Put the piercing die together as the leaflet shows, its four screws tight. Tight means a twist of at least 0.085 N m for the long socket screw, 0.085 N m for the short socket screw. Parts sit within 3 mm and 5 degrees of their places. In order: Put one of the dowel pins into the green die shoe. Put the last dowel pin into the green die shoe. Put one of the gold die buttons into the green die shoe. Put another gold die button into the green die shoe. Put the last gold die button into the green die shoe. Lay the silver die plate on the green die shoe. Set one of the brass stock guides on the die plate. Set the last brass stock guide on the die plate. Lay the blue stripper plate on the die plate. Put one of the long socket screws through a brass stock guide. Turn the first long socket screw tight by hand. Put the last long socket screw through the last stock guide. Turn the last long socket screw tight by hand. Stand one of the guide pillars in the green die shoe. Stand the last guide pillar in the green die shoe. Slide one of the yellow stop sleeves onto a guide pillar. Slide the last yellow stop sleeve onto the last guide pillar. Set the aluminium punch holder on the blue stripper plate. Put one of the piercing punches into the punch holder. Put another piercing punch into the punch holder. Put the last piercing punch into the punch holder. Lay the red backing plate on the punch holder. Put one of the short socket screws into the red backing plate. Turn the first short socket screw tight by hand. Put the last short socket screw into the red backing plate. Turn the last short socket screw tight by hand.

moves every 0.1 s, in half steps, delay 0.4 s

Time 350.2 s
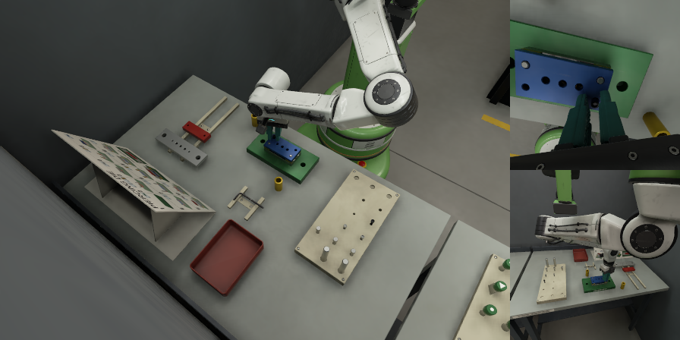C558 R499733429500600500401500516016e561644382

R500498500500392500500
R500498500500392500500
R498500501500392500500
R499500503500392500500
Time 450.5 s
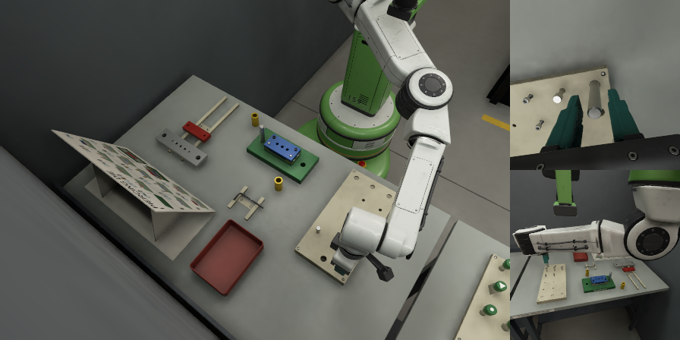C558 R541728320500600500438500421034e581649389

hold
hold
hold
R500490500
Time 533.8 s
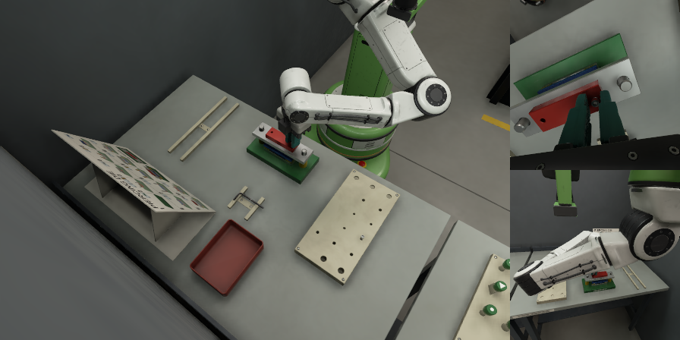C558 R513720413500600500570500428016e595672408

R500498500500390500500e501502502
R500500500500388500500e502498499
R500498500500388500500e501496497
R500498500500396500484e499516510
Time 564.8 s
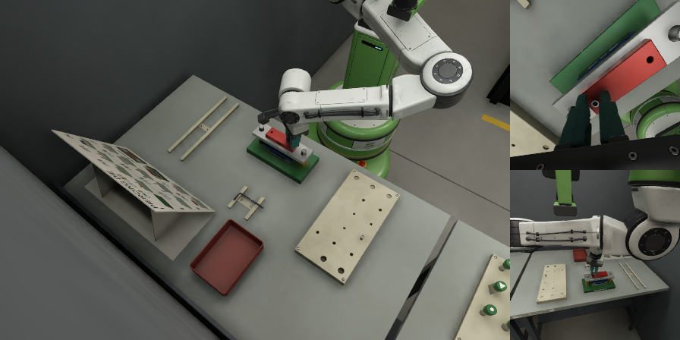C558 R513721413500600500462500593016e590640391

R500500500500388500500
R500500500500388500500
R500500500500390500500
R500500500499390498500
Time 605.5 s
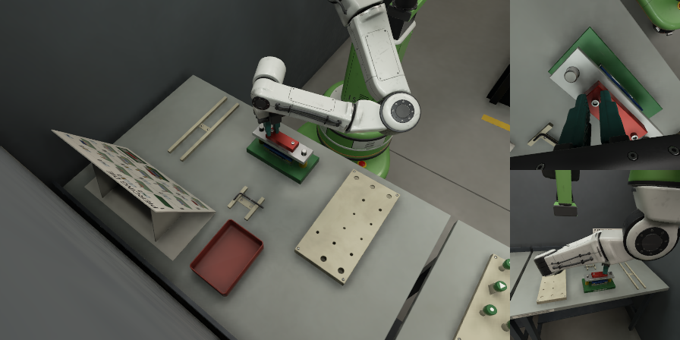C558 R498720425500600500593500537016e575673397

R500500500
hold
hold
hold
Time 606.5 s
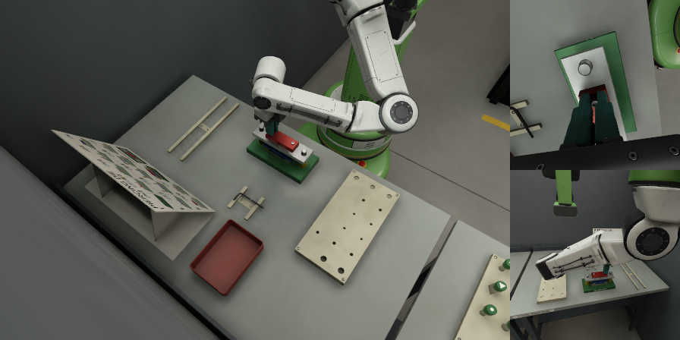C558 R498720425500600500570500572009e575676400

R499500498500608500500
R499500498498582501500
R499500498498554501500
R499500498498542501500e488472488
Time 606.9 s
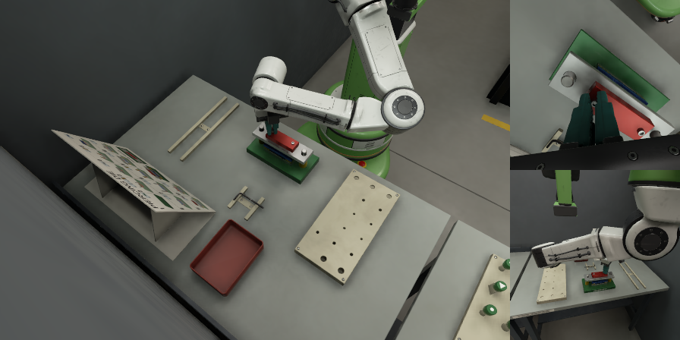C558 R498720425500600500600500506009e573664392

R499500498500538500500
R499500498500538500500
R499500498498542501500
R500500500498568501500
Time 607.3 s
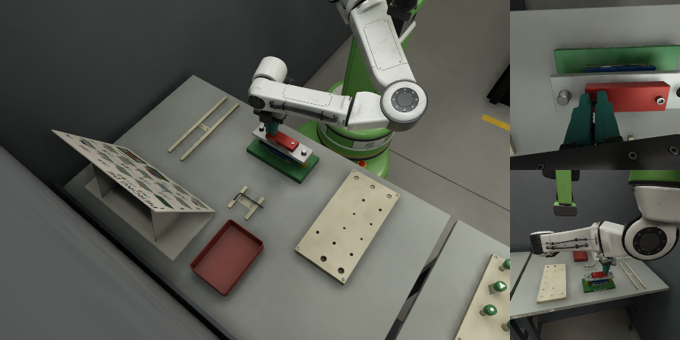C558 R498720425500600500583500444009e570653387

R499500498500596500500
R499500498499610498500e473444481
R499500498498614501500
R499500498498614501500e486470492
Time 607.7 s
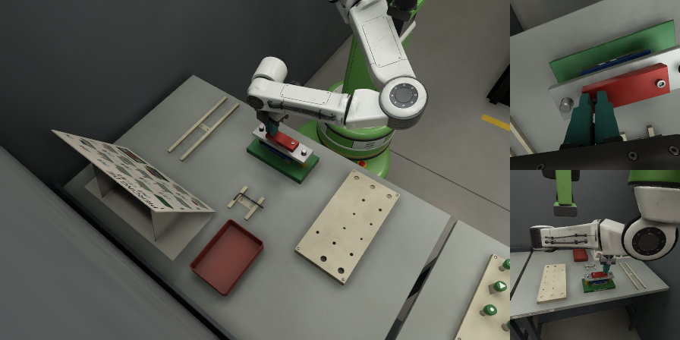C558 R498720425500600500566500425009e569650385

R499500498500612500500e492490498
R499500498500612500500e497498499
R500500500498614501500e495492499
R500500500498614501500e499496498
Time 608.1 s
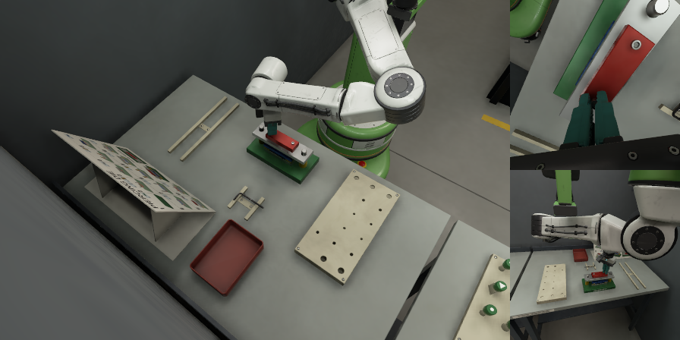C558 R498721425500600500486500401009e564639382

R500500500500612500500e498502501
R500500500500610500500e500500500
R500500500500612500500e503504501
R500500500500612500500e500500500
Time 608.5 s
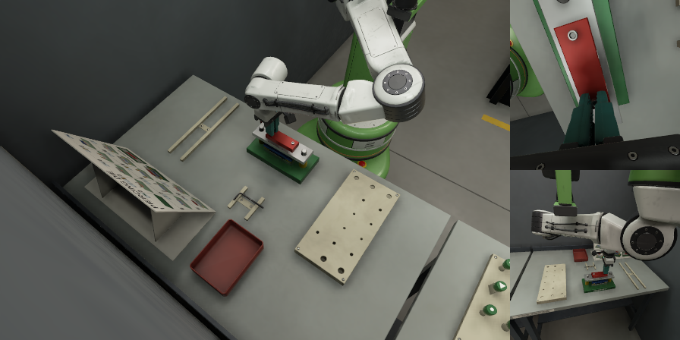C558 R498721425500600500424500435009e564638382

R500500500500612500500e503504501
R500500500500612500500e503504501
R500500500500612500500e500500500
R500500500500612500500e503504501
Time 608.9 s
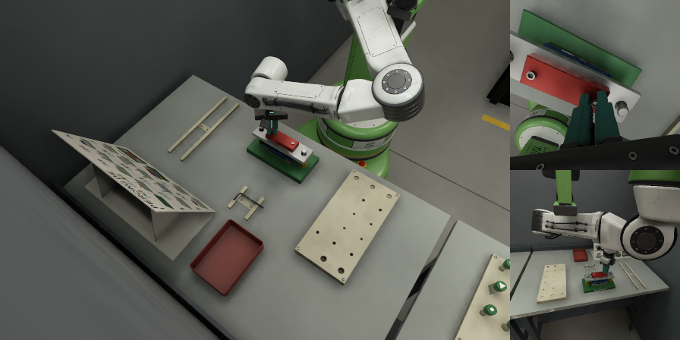C558 R498721425500600500401500513009e564638382

R500500500500604500510e499494498
R500500500500566500507
hold
hold
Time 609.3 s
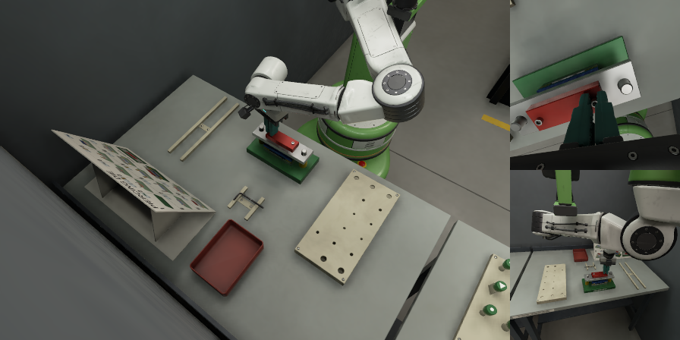C558 R498721425500600500443500582009e564638382

R500498500500500500500
R500498500
R500500500500492500500
R500500500500454500500
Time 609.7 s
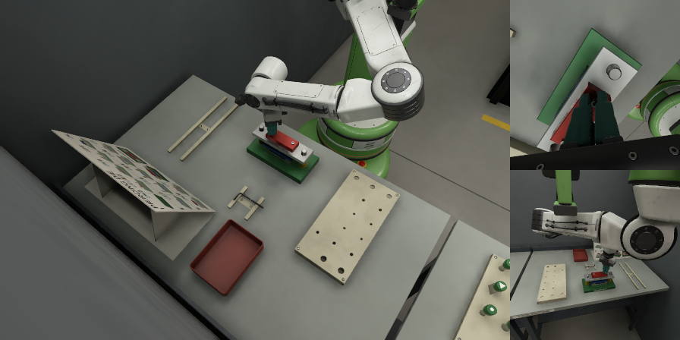C558 R498721425500600500489500599009e563637381

R500500500500412500500
R500500500500392500500
R500498500500390500500
R500498500500390500500
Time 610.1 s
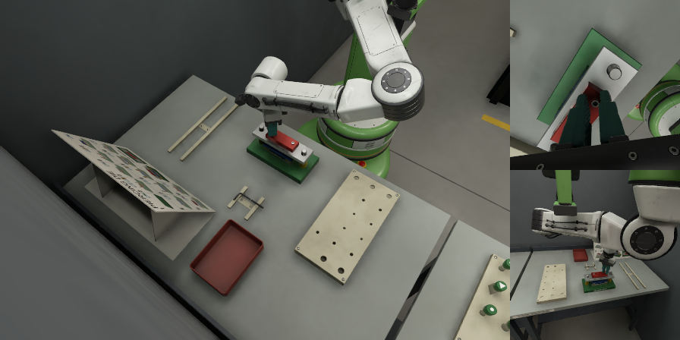C558 R498721425500600500487500599016e563637381

R498500501498388501500
R499500503498388501500
R501500502500388500500
R500500500500388500500
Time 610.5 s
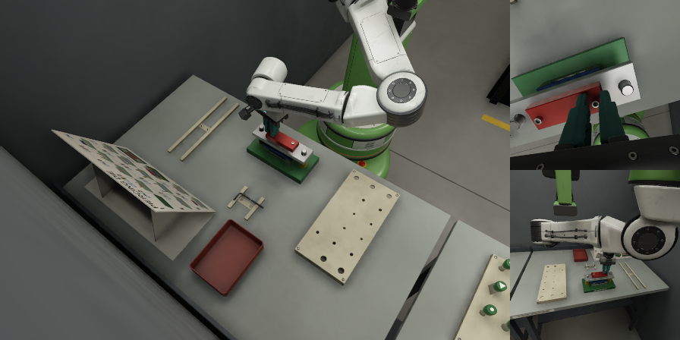C558 R498720425500600500418500558016e569650385

R500500500500394500500
R500500500500420500500
R500500500499448498500
R500500500499462498500
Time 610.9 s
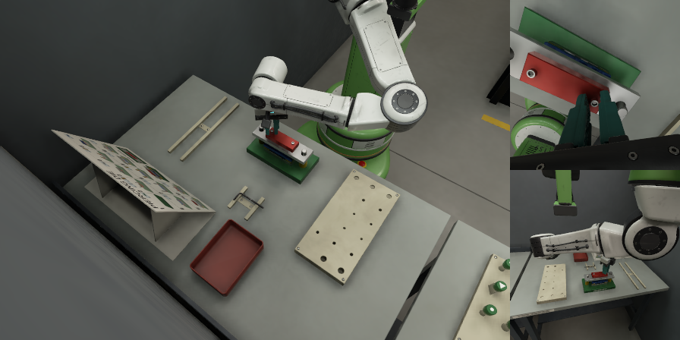C558 R498720425499600500401499489016e572659389

R500500500500464500500
R500498500500464500500
R500498500500458500500
R501500502500432500500e500508504
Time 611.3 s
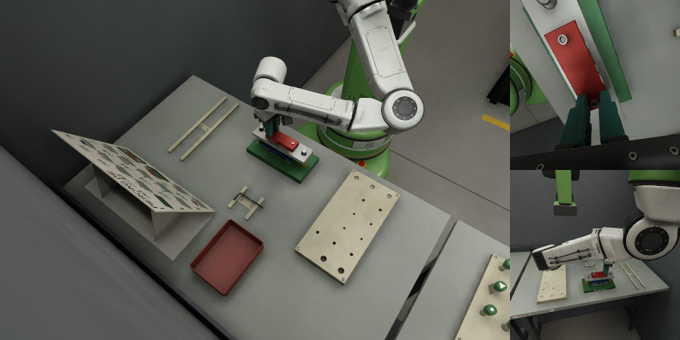C558 R498721425500600500425500434016e574669395

R501500502500406500500e500496496
R500500500500392500500e499492494
R500500500500388500500e499496498
R500500500500388500500e499502503
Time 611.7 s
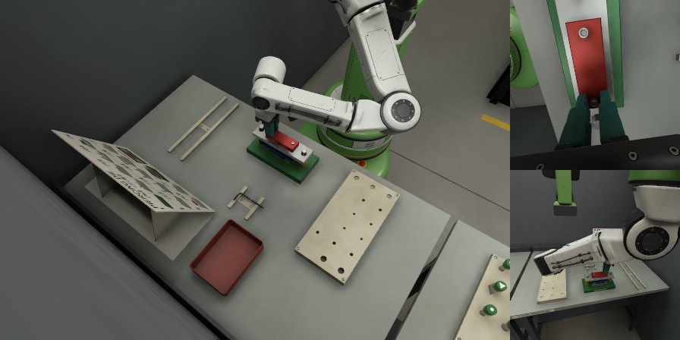C558 R497720425500600500447500415016e575673398

R500500500500390500500e500506504
R500498500500388500500e500500500
R500498500500388500500e499498498
R500500500500388500500e501504502
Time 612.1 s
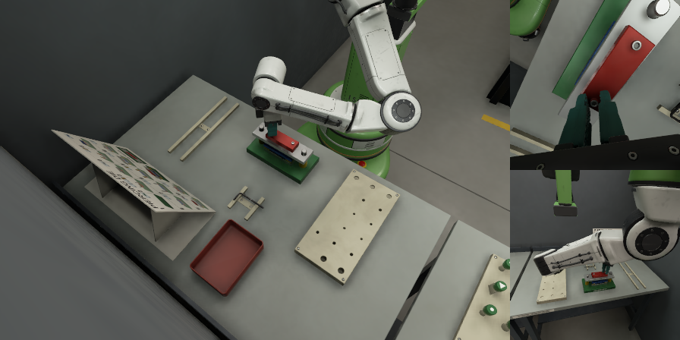C558 R498721425500600500520500402016e575672397

R500500500500388500500e500506504
R500498500500390500500e500500500
R500498500500390500500e499498498
R501500502500388500500e502514508
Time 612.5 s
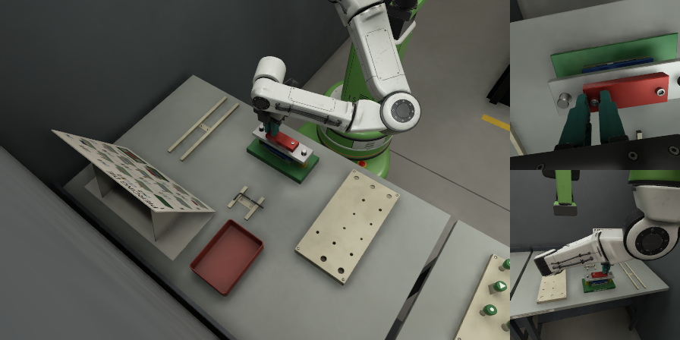C558 R498720425500600500585500448016e575673397

R501500502500396500484
R498500501498432501500e501524518
R498500501498472501500e499496498
R500500500500494500500
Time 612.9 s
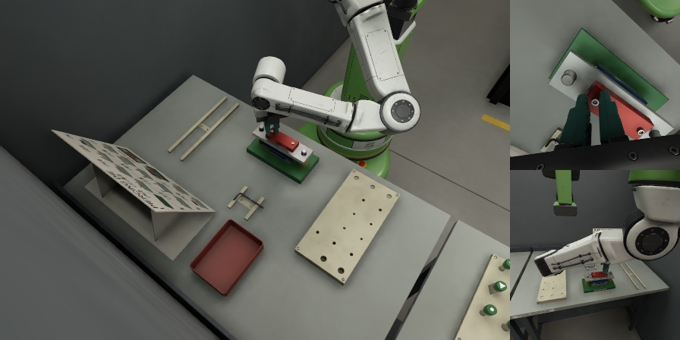C558 R498720425500600500593500537016e575674398

hold
R500498500
hold
hold
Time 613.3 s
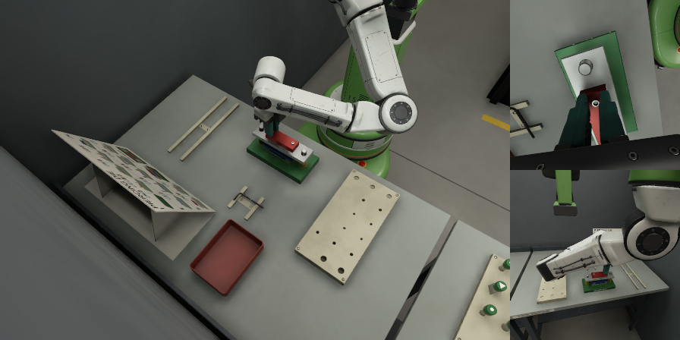C558 R497720425500600499570500571016e575677400

hold
R500500500500546500500
R500500500500592500500e495446464
R499500498500610500500
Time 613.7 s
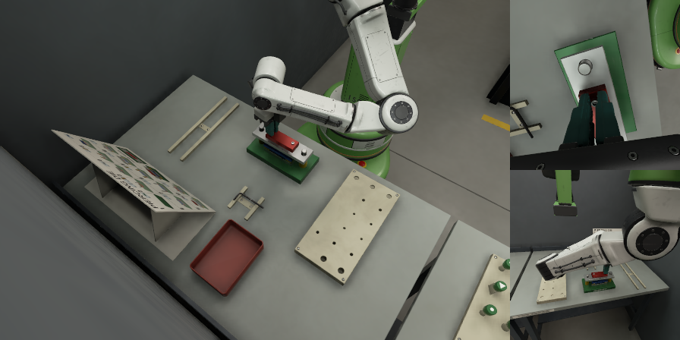C558 R498720425500600500570500572009e575677400

R499500498500612500500
R499500498498614501500e487434463
R499500498498614501500
R500500500500612500500
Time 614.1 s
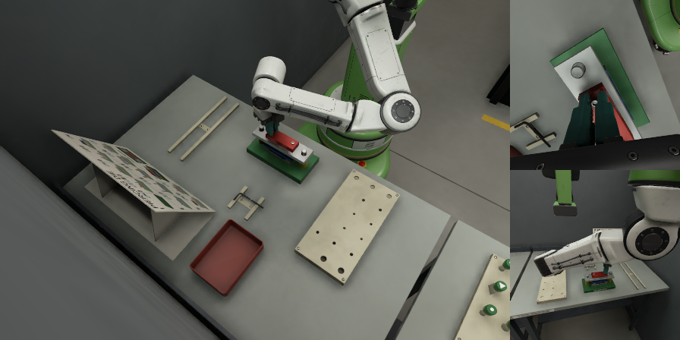C558 R498720425500600500593500536009e574668394

R500500500500612500500e477438474
R499500498500612500500
R499500498498612501500
R499500498498612501500
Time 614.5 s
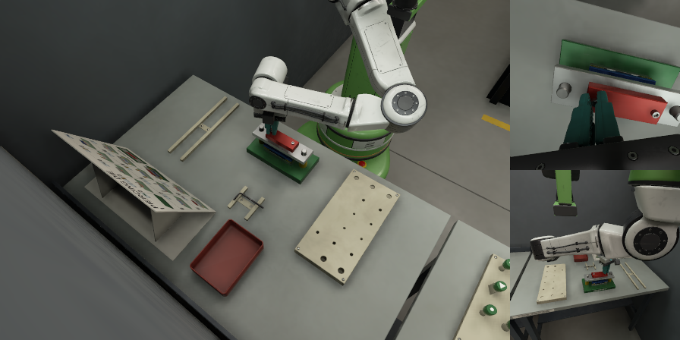C558 R498721425500600500589500455009e571655388

R500500500497612499500e471444483
R499500498497612499500e477460488
R499500498500612500500e490478495
R499498498500612500500e501504502
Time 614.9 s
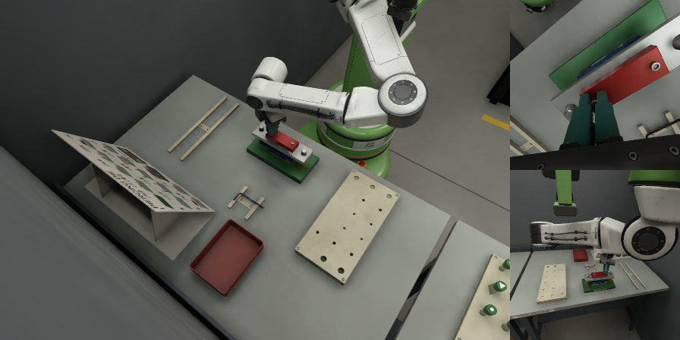C558 R498721425500600501537501407009e568646384

R500498500500612500500e500500500
R500500500498612501500e500500500
R500500500498612501500e503504501
R499500498500612500500e500500500
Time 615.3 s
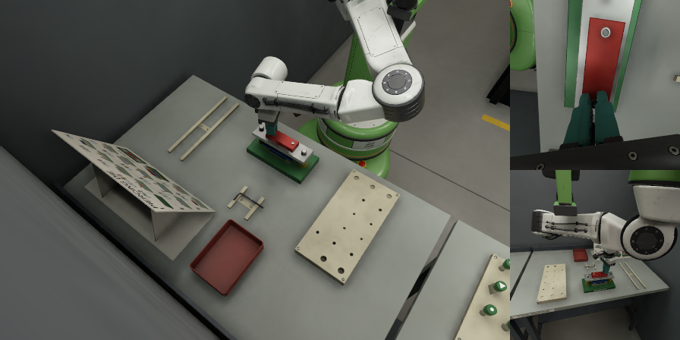C558 R498721425500600500447500415009e564638382

R499500498500612500500e499494498
R500500500500612500500e499494498
R500500500500612500500e503504501
R500500500500612500500e500500500
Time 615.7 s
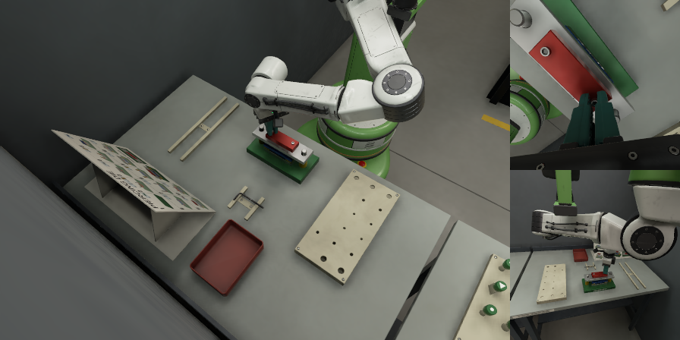C558 R498721425500600500402500482009e564638382

R499498498500610500500e500500500
R499500498500612500500e499496498
R500500500500604500510e502500499
R500500500498566501507
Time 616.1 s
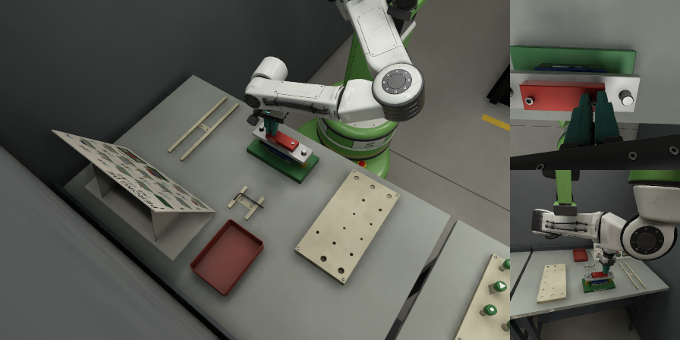C558 R498721425500600500420500561009e564638382

hold
R499498498500504500500
hold
hold
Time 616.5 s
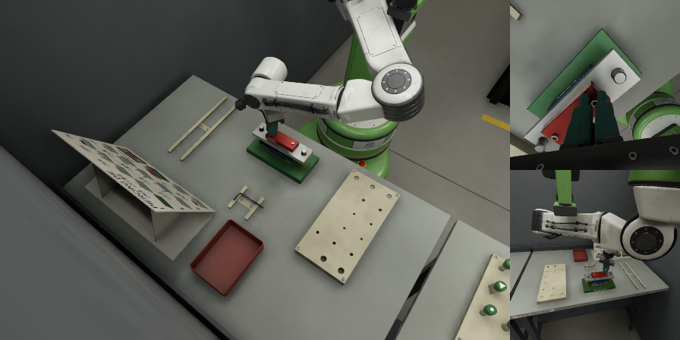C558 R498721425500600500479500598009e563638382

R501500502500492500500
R501500502500454500500
R500500500500412500500
R500500500500392500500
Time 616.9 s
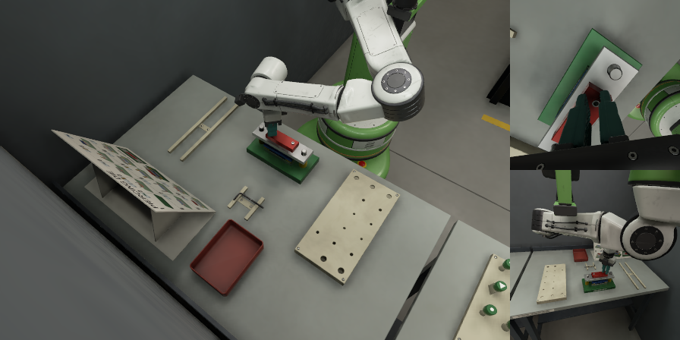C558 R497720425500600500489500599016e563637381

R500500500500388500500e526560520
R501500502498388501500
R501500502498390501500
R498498501500390500500
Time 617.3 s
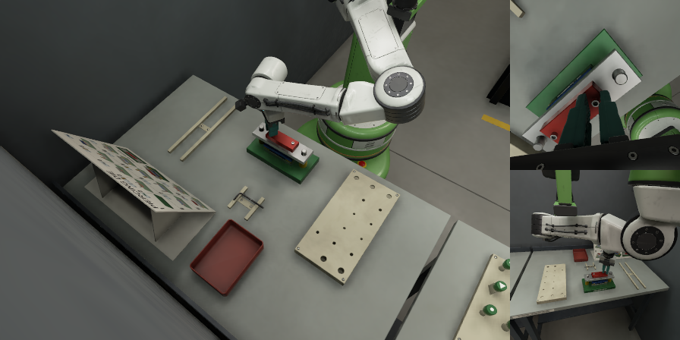C558 R497721425500600500448500586016e567644383

R500500500500388500500
R500500500500388500500
R500500500500390500500
R500500500500390500500
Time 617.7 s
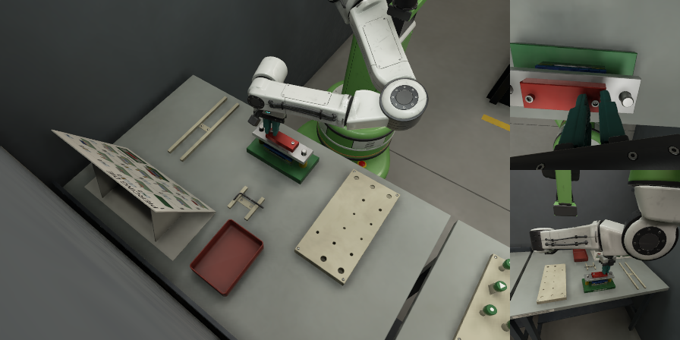C558 R498721425500600500405500530016e571654387

R500500500499388498500e503548528
R500500500499388498500e498526515
R498500501500388500500e499510505
R500498500500390500500e500500500
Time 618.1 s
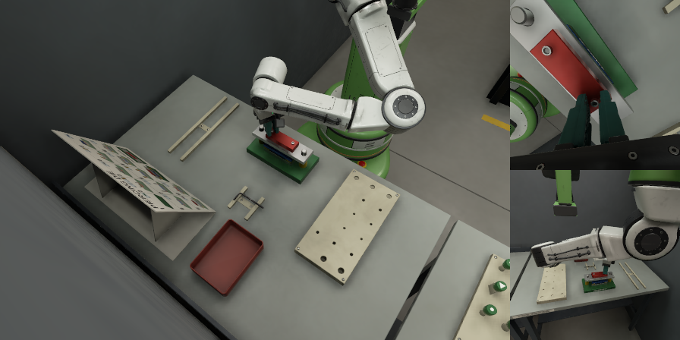C558 R498721425500600500413500450016e574667394

R501498502500390500500e499490494
R500500500500388500500e499490494
R500500500500388500500e500500500
R500500500500388500500e499506503
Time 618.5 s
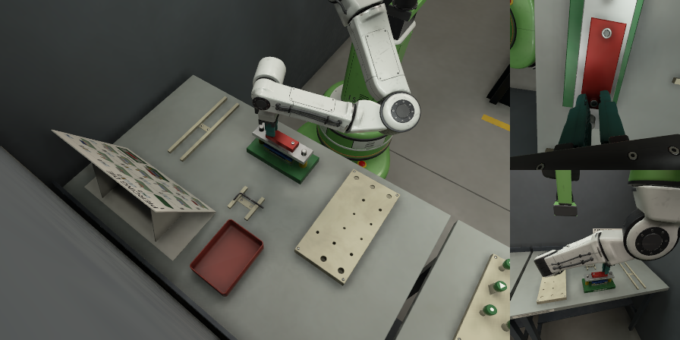C558 R497721425500600500489500401016e575674398

R500500500500388500500e500502500
R500498500500388500500e499498498
R500498500500390500500e501502502
R501500502500390500500e503506505
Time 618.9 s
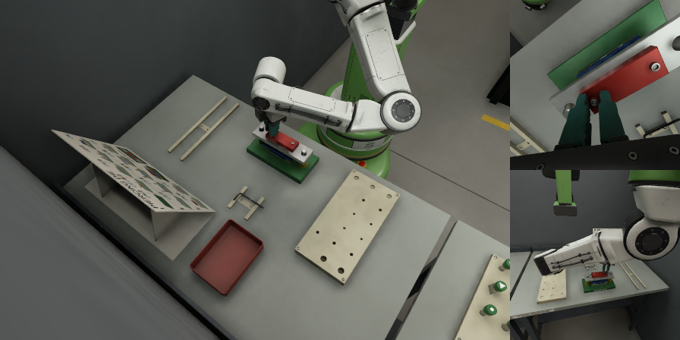C558 R498721425500600500557500418016e575673397

R501500502500388500500e501502502
R500500500500388500500e503518512
R500500500500396500484
R498498501498432501500e502528520
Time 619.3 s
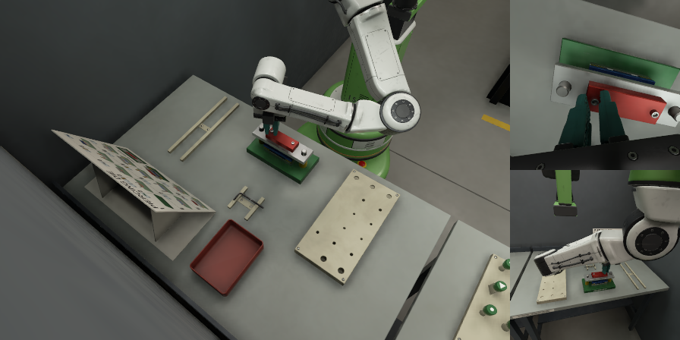C558 R498720425500600500599500486016e575673397

R498498501498472501500e499498498
R500500500
hold
hold
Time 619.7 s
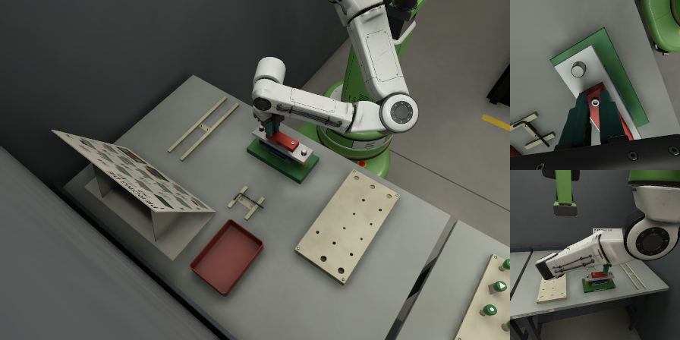C558 R498721425500600500574500567016e575679402

hold
hold
hold
R500500500500546500500
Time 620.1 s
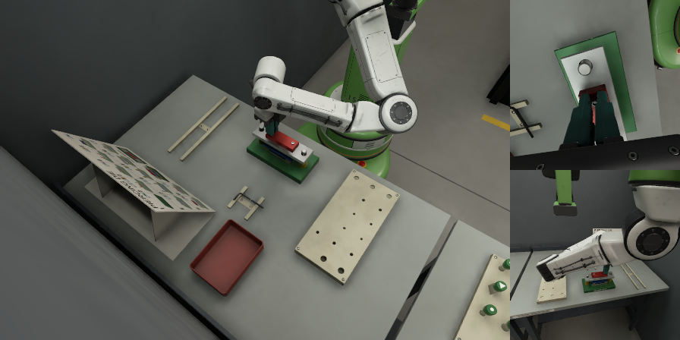C558 R498720425500600500570500572009e575678401

R500500500500592500500e495444461
R499500498500610500500
R499500498500612500500
R500500500500612500500e486436464
R500500500500612500500
R499500498500614500500
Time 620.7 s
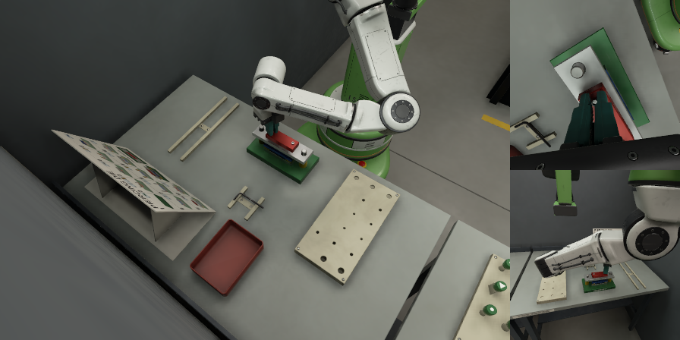C558 R498721425500600500589500545008e575672397

R499500498498614501500e479438473
R500500500498612501500
R500500500498612501500
R500500500499612498500
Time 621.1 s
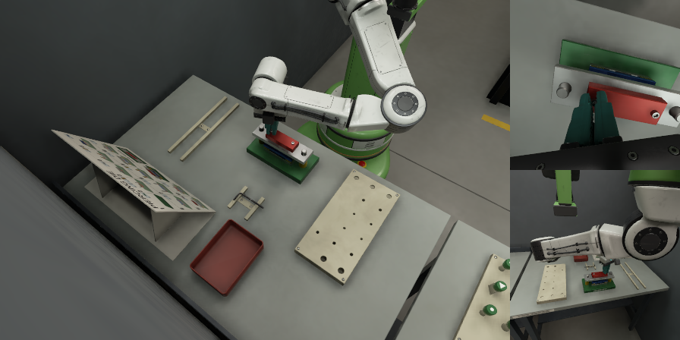C558 R498721425500600500594500465008e572659389

R499500498499612498500e468440482
R499500498500612500500e476448487
R500500500500612500500e491478493
R500500500498612501500e500502500
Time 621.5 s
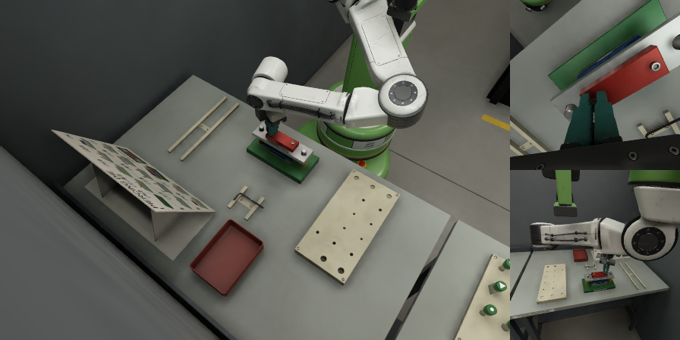C558 R498721425499600500537500407008e568647384

R500500500498608501500e500500500
R500500500500476500500e500500500
hold
hold
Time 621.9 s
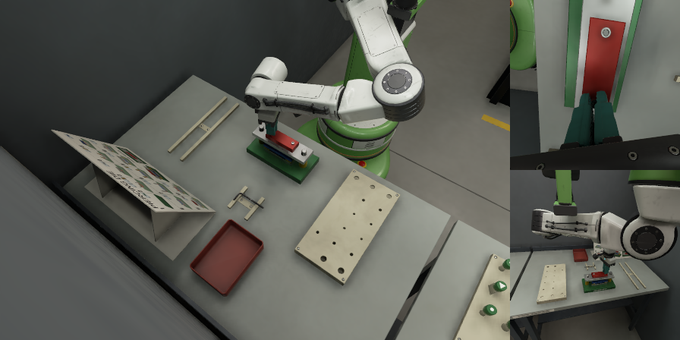C558 R498721425500600500457500410008e564638382

hold
hold
R500500500500518500500
R500500500500536500500e500500500
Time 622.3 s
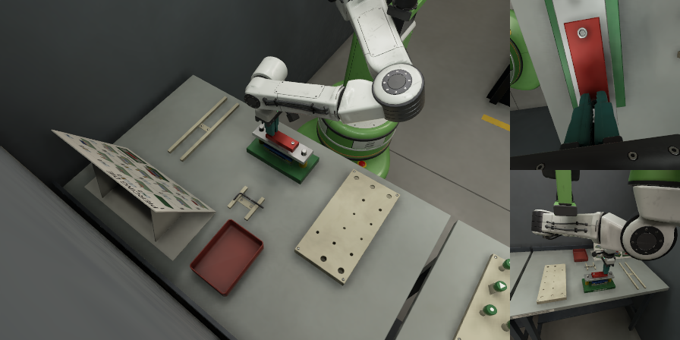C558 R498721425500600500445500417008e564638382

R500500500500542500500e507514503
R500500500500542500500
R500500500500538500500
R500500500500534500500
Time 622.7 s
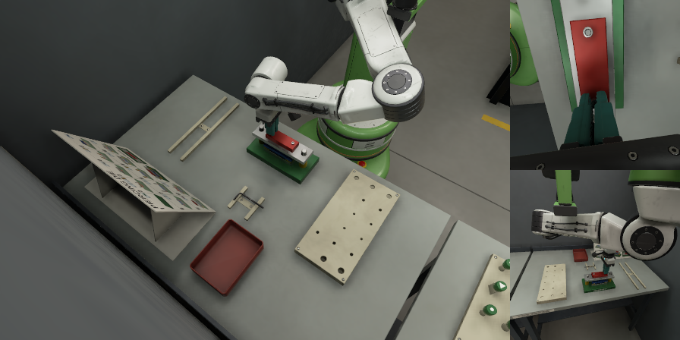C558 R498721425500600500443500418008e563637382

R500500500500520500500
hold
hold
R500500500500502500510
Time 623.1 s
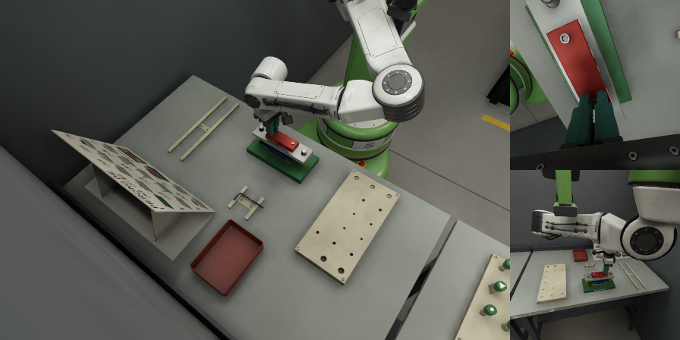C558 R498721425500600500422500438009e563638382

R500500500500502500507
R500500500500500500500
hold
hold
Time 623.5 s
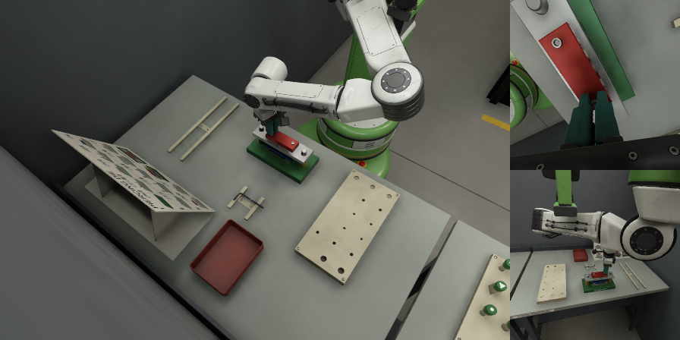C558 R498721425500600500416500445009e563637381

hold
R500496500500500500540
R498482501500498500540e511510503
R500466500500496500540e522516505
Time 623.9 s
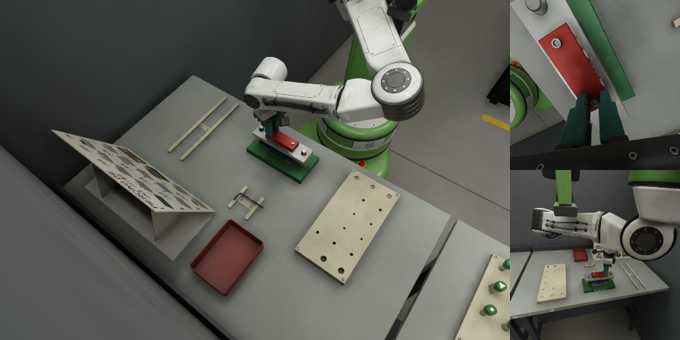C558 R498721425500600500416500445016e563637381

R509446495500488500540e535506507
R520430486500480500540e549502512
R538432470500474500540e581504522
R556446457500472500540e602508534
